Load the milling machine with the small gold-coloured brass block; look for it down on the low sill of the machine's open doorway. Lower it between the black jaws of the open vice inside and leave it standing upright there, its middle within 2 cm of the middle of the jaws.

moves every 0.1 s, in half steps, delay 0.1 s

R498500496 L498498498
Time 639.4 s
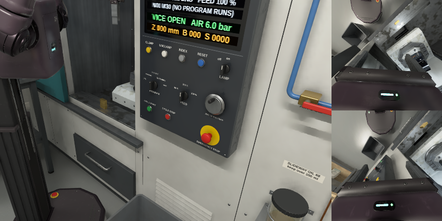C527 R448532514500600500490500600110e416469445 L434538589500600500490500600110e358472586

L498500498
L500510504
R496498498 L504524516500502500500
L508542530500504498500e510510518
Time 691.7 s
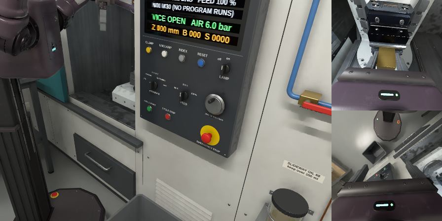C527 R437535495493600500472498596110e414468422 L482586677530588536423500564048e401503606

hold
hold
L498498498500500500529
hold
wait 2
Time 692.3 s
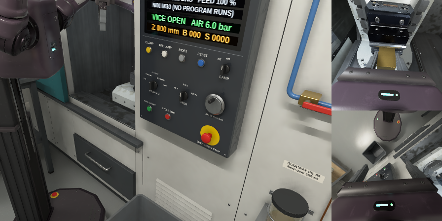C527 R437535495493600500472498596110e414468422 L482586677530588536423500564048e402503606

hold
hold
L496496496
hold
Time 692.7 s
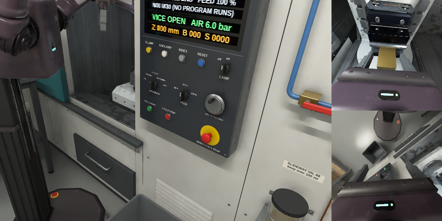C527 R438535495493600500472498596110e414468422 L482586677530588536423500564077e402503606

L494492494
L492486492
L488474486
L484458482
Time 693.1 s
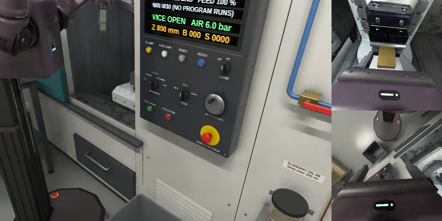C527 R437535495493600500472498596110e414468422 L481584676530588536423500564077e400501606

L478444474
L468436464
L462432456
L460430454e452470496
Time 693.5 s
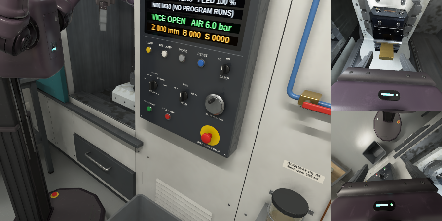C527 R437535495493600500472498596110e414468422 L476573670530588536423500564077e393495605

L462438456500500502500
L464450458
L470462464
L478474472
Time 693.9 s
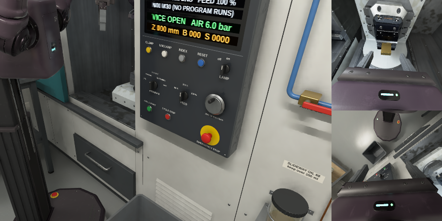C527 R437535495493600500472498596110e414468422 L469560661530588536423500564077e381488604

L486486482
L492492492
hold
hold
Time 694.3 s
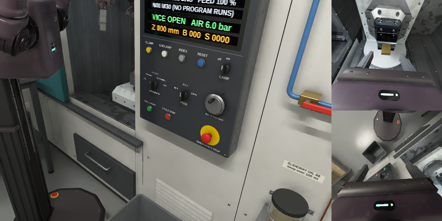C527 R437535495493600500472498596110e414468422 L467558659530588536423500564077e377486603

hold
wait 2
L498496494
hold
L498496496
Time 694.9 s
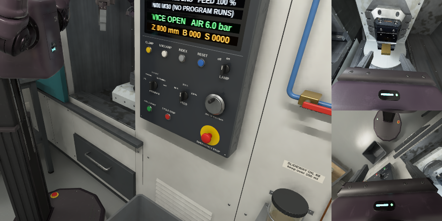C527 R437535495493600500472498596110e414468422 L467558658530589536423500564077e377486603

hold
hold
hold
hold
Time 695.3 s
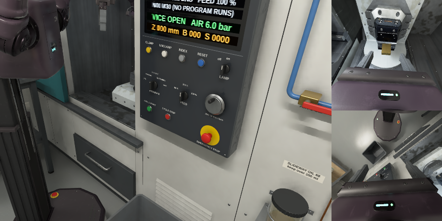C527 R437535495493600500472498596110e414468422 L467558658530589536423500564077e377486603

hold
hold
hold
hold
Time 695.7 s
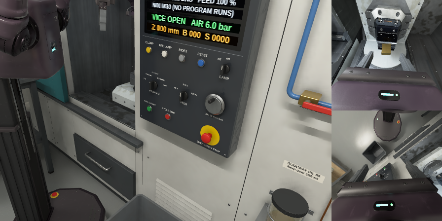C527 R437535495493600500472498596110e414468422 L467558658530589536423500564077e377486603

done
